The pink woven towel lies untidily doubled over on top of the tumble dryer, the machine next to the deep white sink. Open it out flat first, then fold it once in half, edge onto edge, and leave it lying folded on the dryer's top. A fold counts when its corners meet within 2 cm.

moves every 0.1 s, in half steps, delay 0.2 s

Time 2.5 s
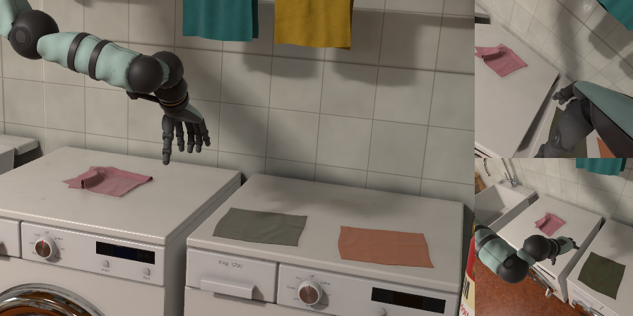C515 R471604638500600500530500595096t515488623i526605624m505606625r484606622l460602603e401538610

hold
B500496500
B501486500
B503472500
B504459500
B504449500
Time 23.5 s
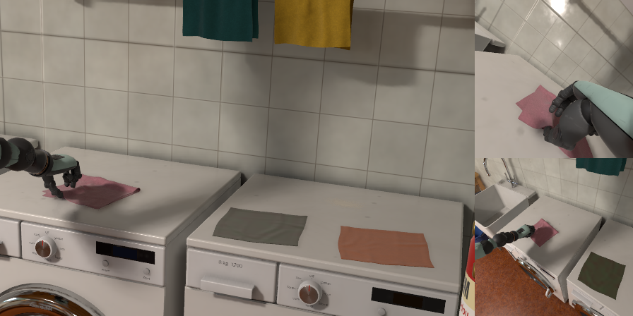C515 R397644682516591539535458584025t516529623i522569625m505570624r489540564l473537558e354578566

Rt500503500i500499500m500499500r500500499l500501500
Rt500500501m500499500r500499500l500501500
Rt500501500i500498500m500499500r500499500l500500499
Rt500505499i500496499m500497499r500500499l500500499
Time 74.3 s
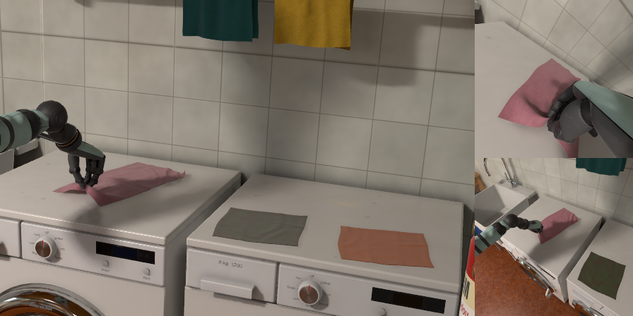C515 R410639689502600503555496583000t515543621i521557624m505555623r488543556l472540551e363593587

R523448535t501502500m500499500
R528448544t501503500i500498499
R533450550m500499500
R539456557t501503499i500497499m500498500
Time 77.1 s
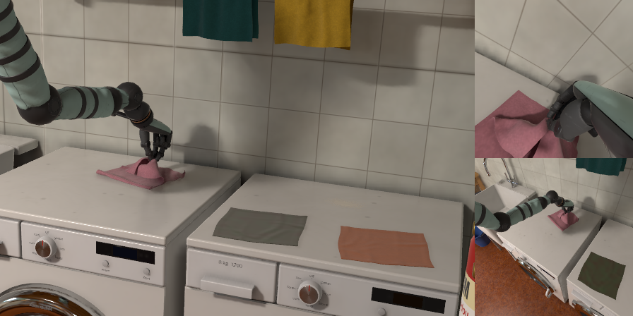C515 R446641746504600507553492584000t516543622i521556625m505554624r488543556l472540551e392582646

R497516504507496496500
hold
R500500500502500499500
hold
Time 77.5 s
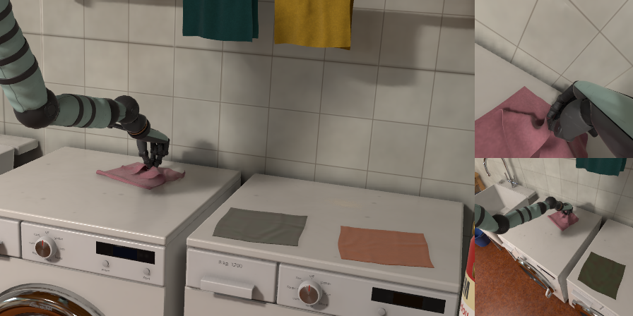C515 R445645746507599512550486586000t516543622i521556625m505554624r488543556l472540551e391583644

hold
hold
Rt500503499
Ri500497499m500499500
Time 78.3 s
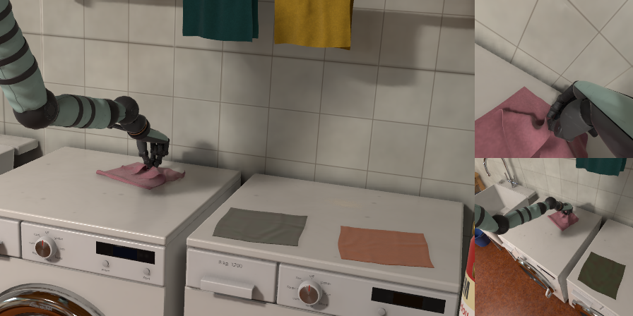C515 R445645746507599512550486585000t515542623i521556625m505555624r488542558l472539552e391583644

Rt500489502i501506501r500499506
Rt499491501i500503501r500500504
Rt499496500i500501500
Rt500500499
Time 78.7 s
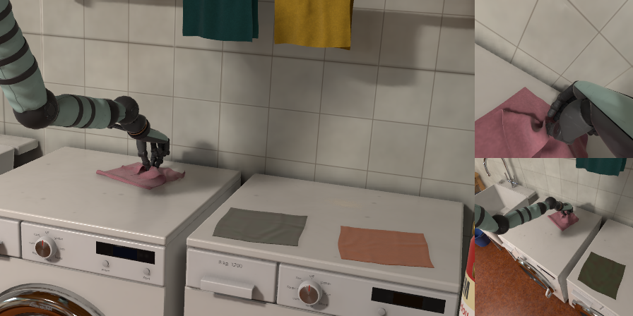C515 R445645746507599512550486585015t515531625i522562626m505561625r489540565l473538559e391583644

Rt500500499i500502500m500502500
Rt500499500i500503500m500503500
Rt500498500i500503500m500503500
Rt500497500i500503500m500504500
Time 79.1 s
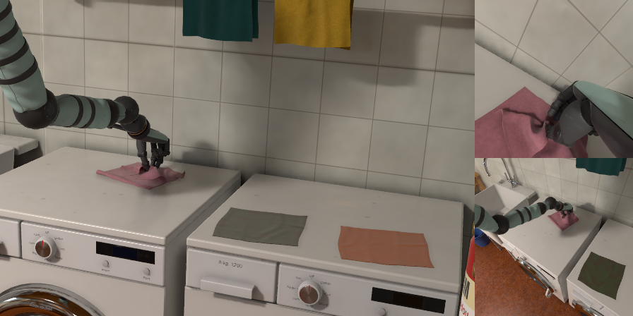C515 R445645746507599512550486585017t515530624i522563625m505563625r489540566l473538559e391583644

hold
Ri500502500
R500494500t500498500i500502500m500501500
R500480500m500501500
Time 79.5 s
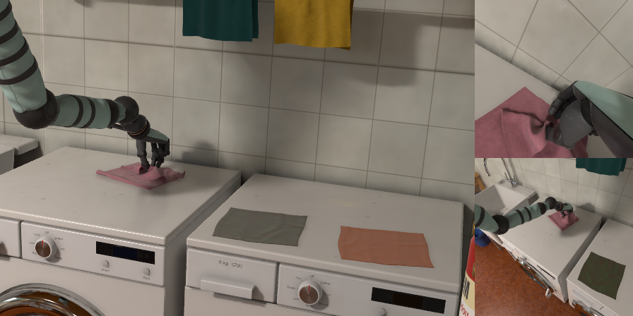C515 R445645746507599512550486585023t515528624i522566625m505567625r489540566l473538559e391583644

R499466498t500497500i500502500m500502500
R499458494
R501456484498498501500t500502500i500497500m500497500
R503464462493492504500i500498500m500498500
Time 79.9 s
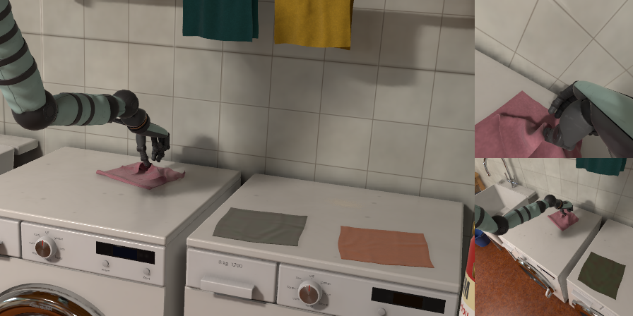C515 R445638746507599513550485585028t515525624i522568625m505568625r489540566l473538559e390584642

R504472446491488505500t500500501i500499500m500499500
R503476440489488506500t500502500i500498500m500498500
R500484448491490505500t500504500i500495500m500495500
R501492472t500505500
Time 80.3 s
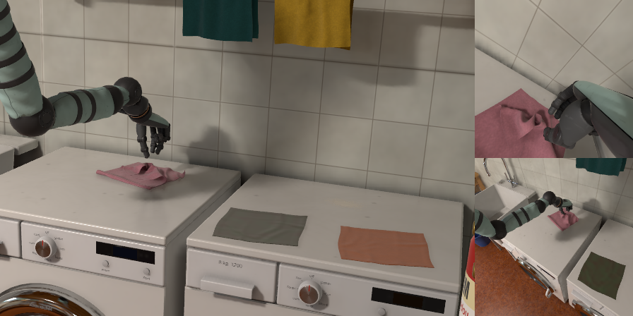C515 R445631735504600507544492589024t515527624i522566625m505566625r489540566l473538559e391587636

R500500491t500504500i500496500m500496500
hold
R502500499498500501500t501500500
Rt500501500
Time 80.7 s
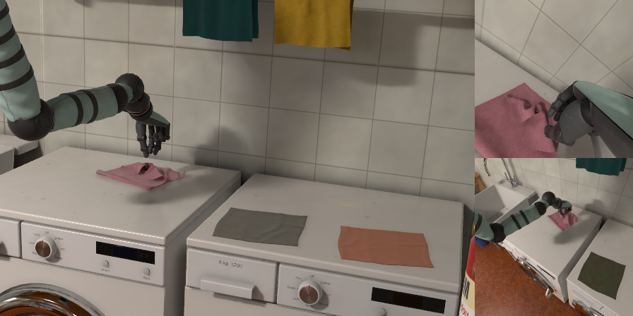C515 R445630731503600505542494591014t515532624i522561625m505560625r489540566l473538559e391587634

hold
R492502502502494499500t500502500
R476508506504480500500
R463516506504470500500t500501500
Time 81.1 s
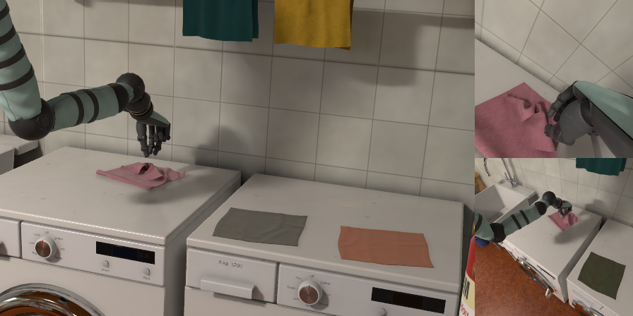C515 R445630731503600505540494591013t515533624i522560625m505560625r489540566l473538559e391587634

R455518505504466500500i500499500m500499500
R455520505506468499500t500501500
R462528504506470499500t500505499i500497499m500497499r500500499l500500499
R470538502504476500500t500501500i500499500m500499500r500500501l500500501
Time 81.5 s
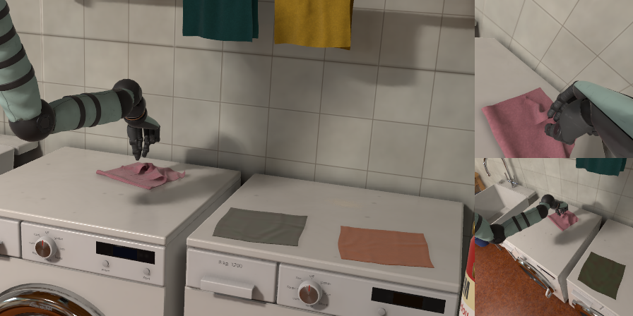C515 R436634733502599510518490598011t515534624i522560625m505560625r489540566l473538559e392588632

R488544502503488501500l500500501
R496546500
R500536500
R500524500l500500499
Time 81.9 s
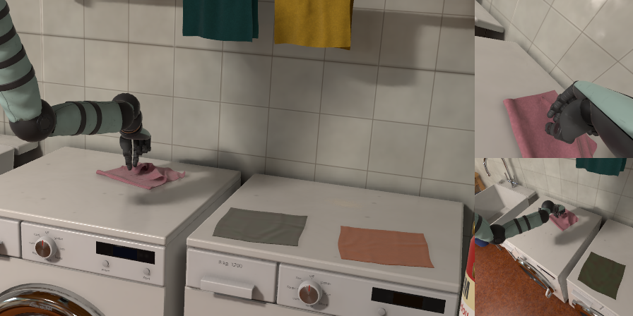C515 R432644733501599512507488599008t515535624i521559625m505559625r489540567l473538560e392588632

hold
R500504500
hold
hold
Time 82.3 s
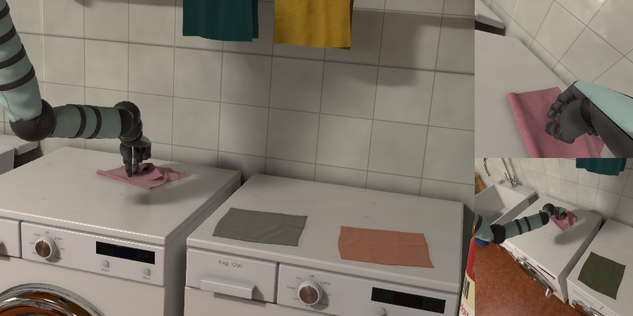C515 R432646733501599512507488599008t515536624i521559625m505559625r489540567l473538559e392587632

R499502503497500499500t500496501i500503500m500503500
R498502505496500500500i500502500m500502500
R499502507494500501500t499492500i500505500m500505500
R498504505t500496500i500501500m500501500
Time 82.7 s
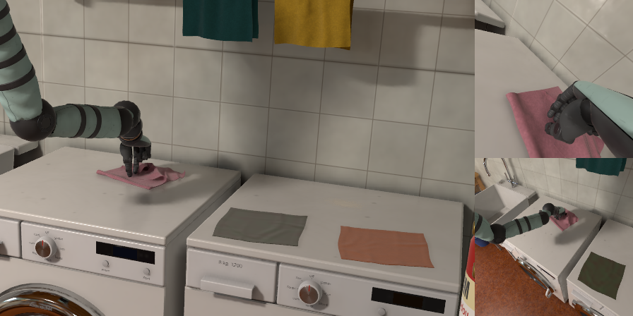C515 R432646734501600510507490599013t515533625i522561625m505561625r489540567l473538559e393587633

R499504507498500501500t500493500i500503500m500504500
R500504504498500501500m500501500
R500504504496500500500t500492500i500505500m500505500
R500504504t500496500i500502500m500502500
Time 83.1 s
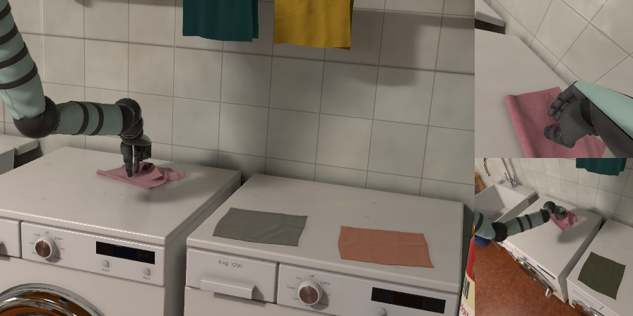C515 R432646736500600508507492599021t515528624i522564625m505564625r489540567l473538559e394586635

R498504505t500493500i500504500m500505500
R498502505m500502500
R498502505498500501500t500492500i501506500m500505500
R500502504t500495500i500503500m500503500
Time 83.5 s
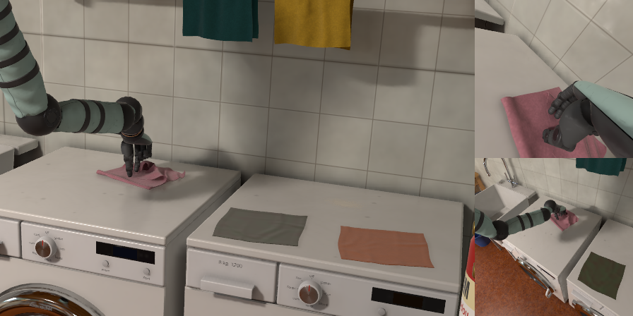C515 R432646737500600506507494600032t515522624i522568625m505568625r489540567l473538559e395585637

R500502504t500493500i500505500m500505500
R500502504
R499502507t501492500i501505500m500506500
R501502506497500499500t501495501i500503500m500503500
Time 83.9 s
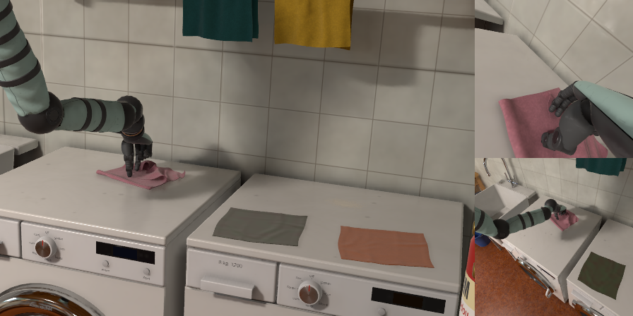C515 R432646738500600505507495600043t515516624i523574625m505574625r489540567l473538559e395584639

R500502504t501493501i500505500m500505500
R500502504t500496501i500503500m500503500
R500502504t500493500i501505500m500505500
R498502505t500496500i500503500m500503500
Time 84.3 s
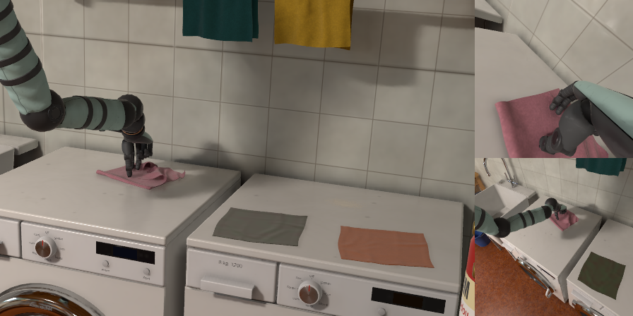C515 R432646740501600504507496600053t515511625i523578625m505578625r489540567l473538559e396583640

R498504505t500494499i500505500m500505500
R501502506i500503500m500503500
R501502506t500494499i501506500m500506500
R500502504t500497500i500503500m500503500
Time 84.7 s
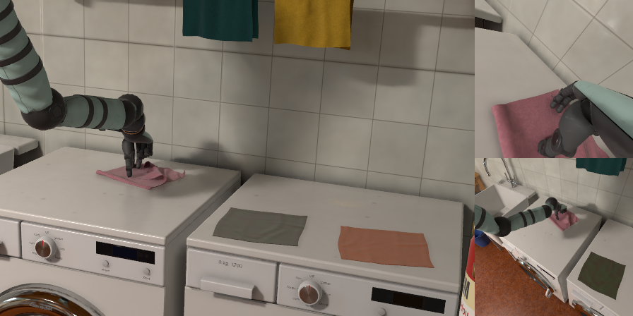C515 R432646741501600504507496600063t515505624i524583625m505583625r489540567l473538559e396583642

R498502505500500500500t500495500i501505500m500506500
R499502507t500497500i500503500m500503500
R501502506t500494500i501506500m500506500
R500502504t500498500i500502500m500502500
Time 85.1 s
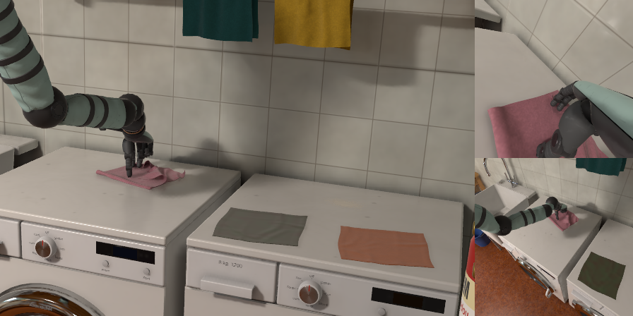C515 R432646743500600503507497600074t515500624i524589626m505589625r489540567l473538559e397582643

R500500504t500496500i500505500m500506500
R501500506t501498500i500502500m500504500
R501502506500500500500t501495500i501505500m500506500
R501500506t501498501i500502500m500502500
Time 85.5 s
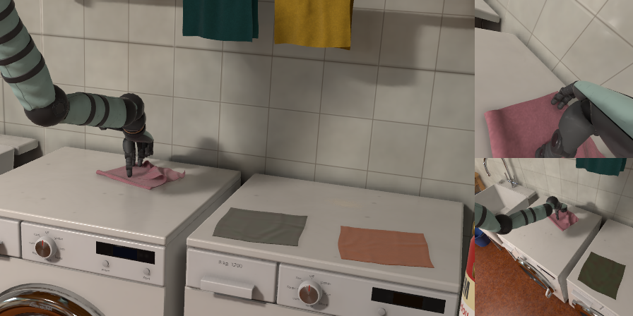C515 R432646744500600503507497600083t515496624i525593626m505594625r489540567l473538559e397581644

R499500507t500496500i500505500m500504500
R499502507t500498500i500503500
R501500506t500496499i500505500m500506500
R500498504t500494498i500504500m500509500
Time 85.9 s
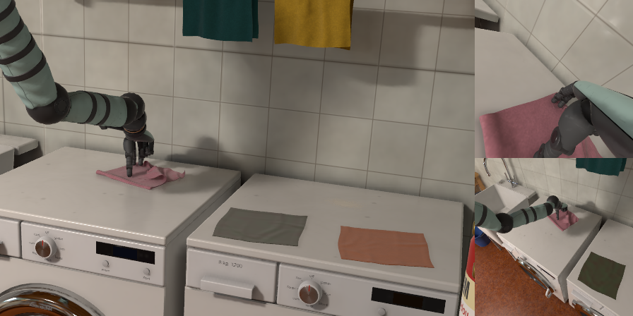C515 R432646745500600503507497600092t515491624i525599626m505598625r489540567l473538559e398580646

R499486503t500494498i501506499m500509500
R500470500t500501501i500501500m500501500
R503460496t500502501i500502499m500500499
R504458491500504500500t500509502i500497501m500498500
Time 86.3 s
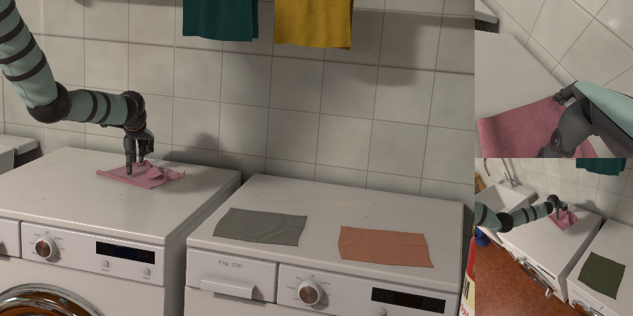C515 R432643746500600503507497600096t515486622i526604625m505607625r489540567l473538559e398580646

R506468490500516500500t500505501i500496500m500496500
R505482488500526500500t500505501i500496500m500492501
R504490487500532500500t500505500i499494499m500490500
R506492486502532499500t500508500i500495498m500489500
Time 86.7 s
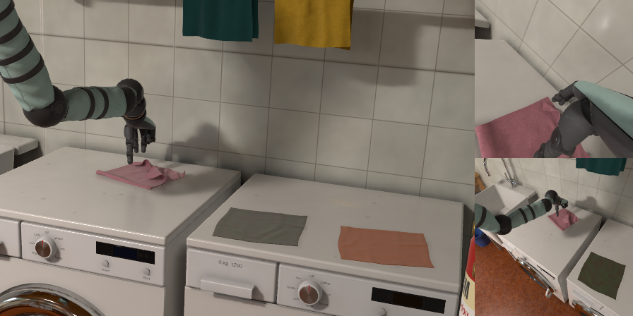C515 R434636744501600504518496598091t515493624i525597627m505601625r489540567l473538559e395583642

R507494483502532499500t500510500m500489500
R508496480500532500500t500511500i500496499m500489500
R509494482502532499500t500511500i499493500m500489500
R509494482501532497500t500511500i499490500m500489500
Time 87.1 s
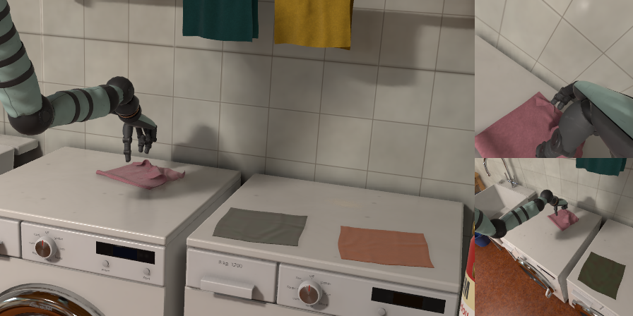C515 R435635740501600504542496591070t515504624i525591625m505587625r489540567l473538559e388586638

R508496480499532498500t500511500i499490500m500489500
R507494483499530498500t500510500i499490500m500489500
R503496489499518498500t500510500i499489500m500489500
Rt500509500i499489500m500489500
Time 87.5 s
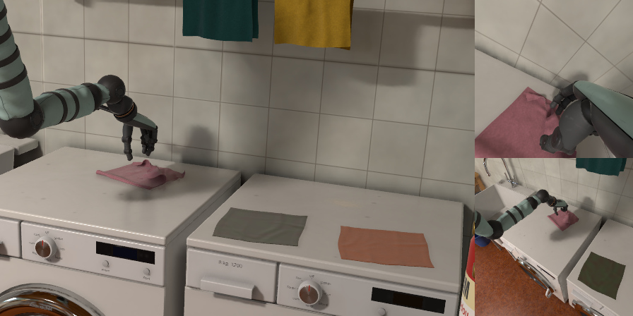C515 R437633736503600504562495578043t515518624i523579625m505573626r489540567l473538559e383588638

Rt500510500i499489500m500494500
Rt500510500i499489500m500494500
R501500502t500501499i500499499m500497499r500500499
Rt500505498i500497499m500493498r500500498l500500499
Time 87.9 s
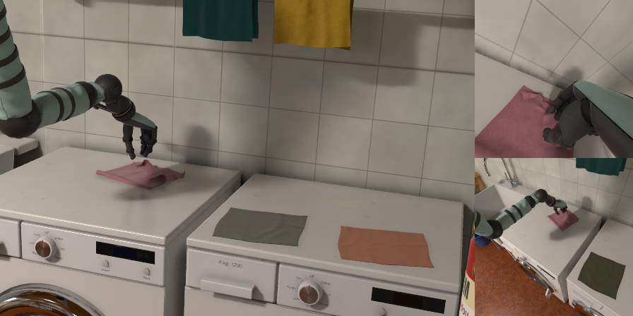C515 R437633735504600504564495577020t515529625i522565625m505563626r489540567l473538559e383587638

Rt500501500i500497500m500498500r500499500l500500501
Ri500497501l500500501
Rt500501501i500497501r500500501
Rt500502500i500499500m500499500
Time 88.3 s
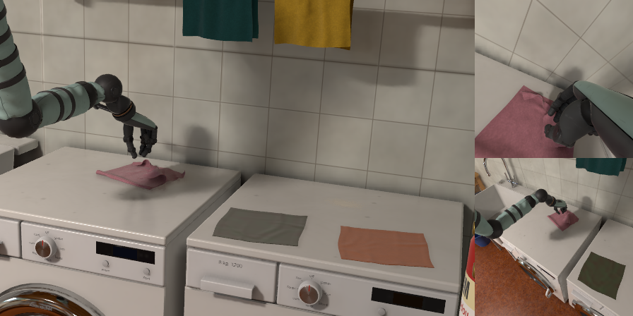C515 R437633735504600504564495577013t515532624i522561625m505559625r489540566l473538560e383587638

R501502493502512499500t499500500i500499500m500501500
R502504486504528498500t500501500
R499506480503534496500t500501500m500501500
R500504482501534497500
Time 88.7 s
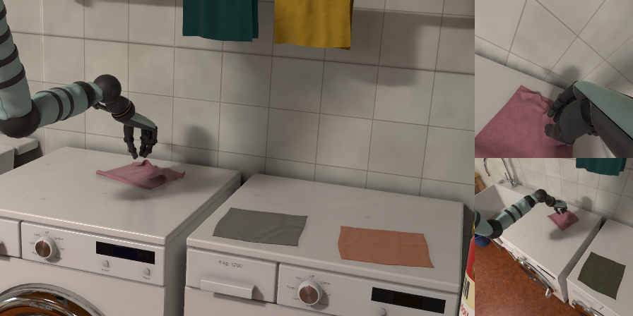C515 R437634734505600505571493570012t515533624i522560626m505559625r489540566l473538560e381588638

R500506482501536497500
R501508484500536496500
R500514482500534496500
R501518484501530497500
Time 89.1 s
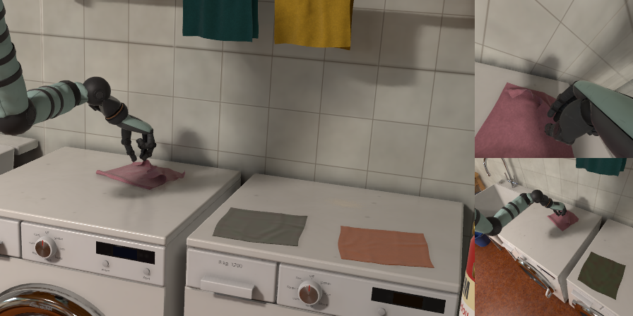C515 R438635730508600505587491548011t515534624i522560626m505560625r489540566l473538560e378586643

R500534487499520498500
R501548493
R501544497
R500532500
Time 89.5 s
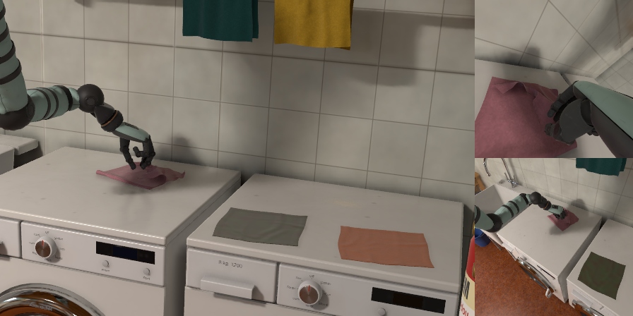C515 R438642727510599503593489534011t515534624i522560626m505560625r489540566l473538560e377585645

R498518501
R500506500
hold
hold
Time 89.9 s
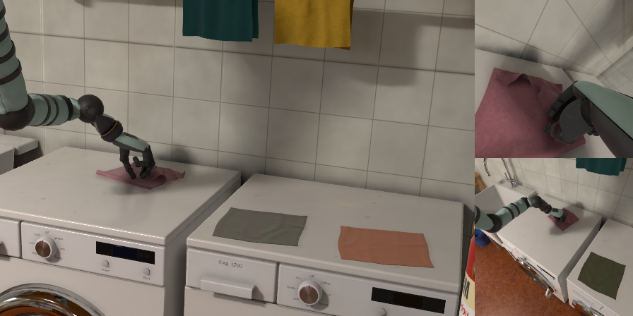C515 R438646727510599503593489534011t515534624i522560626m505560625r489540566l473538560e377585645

R503502501501500502500t500496501i500502500m500503500
R505502502499500503500m500502500
R507502501497500504500t500493501i500505500m500505500
R507504501t501496500i500501500m500501500
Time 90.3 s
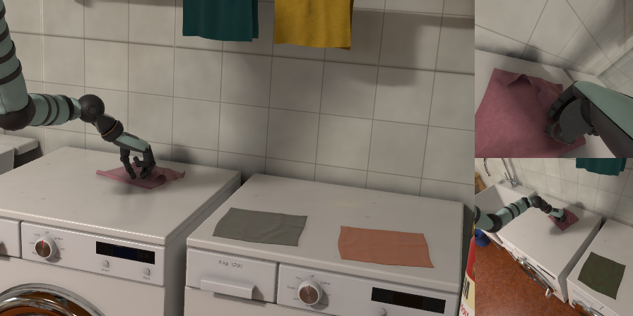C515 R439646728509600503593491534015t515532625i522562626m505562625r489540566l473538560e378585645

R507504501499500503500t501494500i500503500m500503500
R504504500499500503500t501497500i500501500m500501500
R504504500499500503500t501494500i500504500m500504500
R504504500t501497500i500501500m500501500
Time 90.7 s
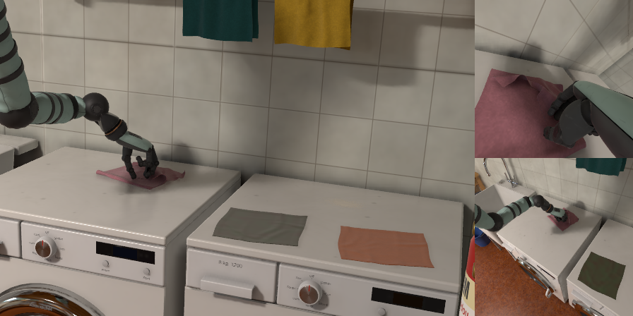C515 R440646728507600502594493534023t515527625i522565626m505565625r489540566l473538560e379584647

R507504501t501494500i500504500m500504500
R505502502t501497500i500502500m500502500
R505502502499500503500t501495500i500505500m500505500
R505504502t501497500i500502500m500502500
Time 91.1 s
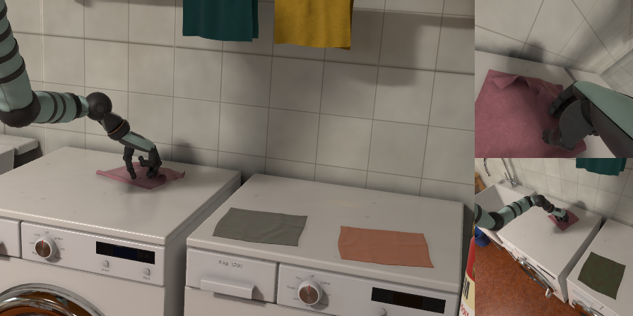C515 R441646728506600502594494534031t515522624i522568626m505568625r489540566l473538560e380584647

R505502502t501495500i500505500m500505500
R504502500t501498500i500502500m500502500
R505502502500500500500t501495500i500505500m500505500
R505502502t501497500i500502500m500502500
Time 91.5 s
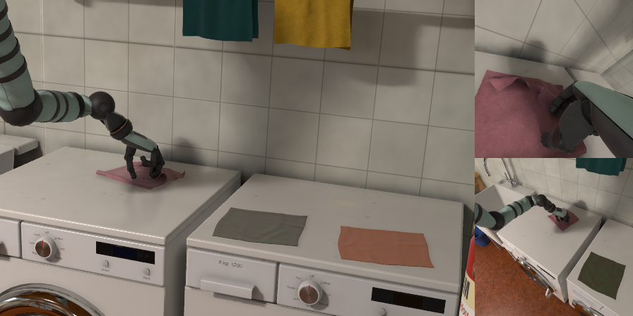C515 R442646729504600502594495534040t515518624i523573626m505573625r489540566l473538560e381583648

R507502501t501495500i500505500m500505500
R507502501t500498500i500502500m500502500
R505502502500500500500t500496500i500505500m500505500
R505502502t500499500i500502500m500502500
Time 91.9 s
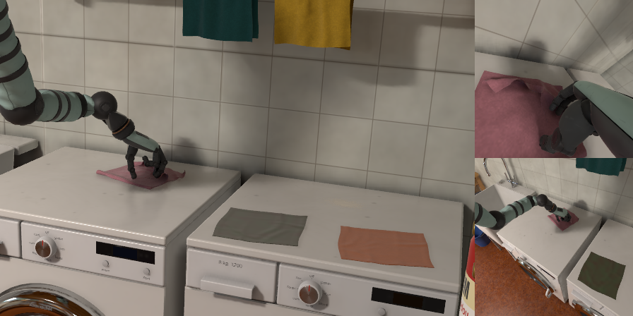C515 R444646729504600502594496534050t516512624i523577626m505577625r489540566l473538560e382583649

R505502502t500496500i501505500m500505500
R505502502t500499500i500502500m500502500
R505502502500500500500t500496500i500505500m500505500
R505502502t500499500i500502500m500502500
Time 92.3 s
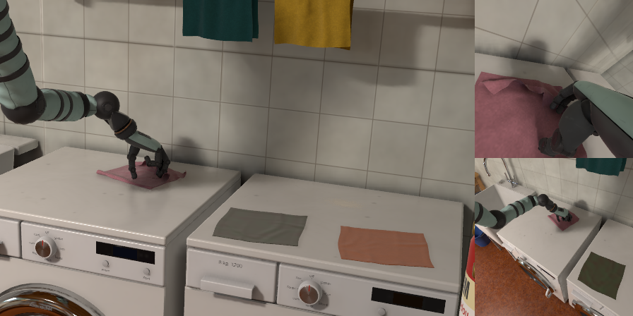C515 R445646730504600502594496534058t515508624i524581626m505581625r489540566l473538560e382582650

R505502502t500496500i501505500m500505500
R505502502t500499500i500503500m500503500
R507502501500500500500t500497500i501505500m500506500
R507502501t501499500i500502500m500502500
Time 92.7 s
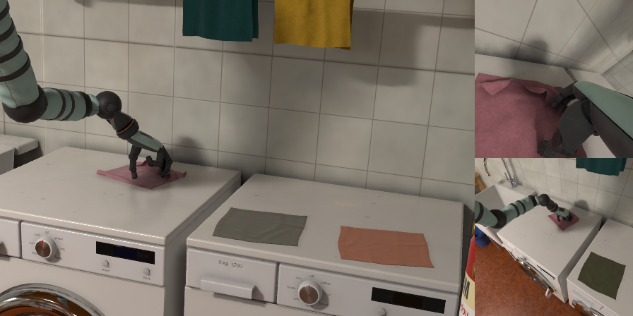C515 R446646731503600502594496534067t515504624i524586626m505586625r489540566l473538560e383581650

R505502502t501497500i500505500m500505500
R505500502t500499500i500502500m500502500
R505500502t500496500i501505500m500506500
R505502502t500498500i500502499m500502500
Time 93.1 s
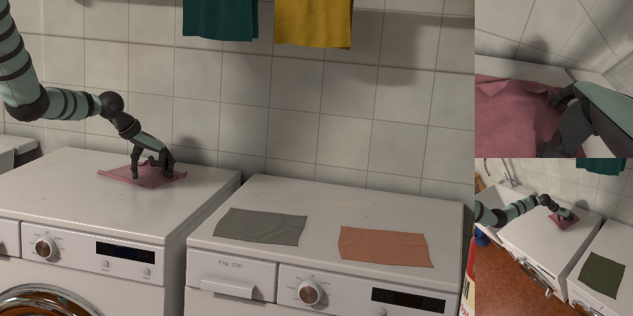C515 R448646731503600501594497534074t515501624i524590626m505590625r489540566l473538560e384581651

R505500502t500496500i500505500m500505500
R505500502t501498500i500502500m500502500
R506502503t501496500i500505500m500505500
R506498503t501494500i501506500m500507500
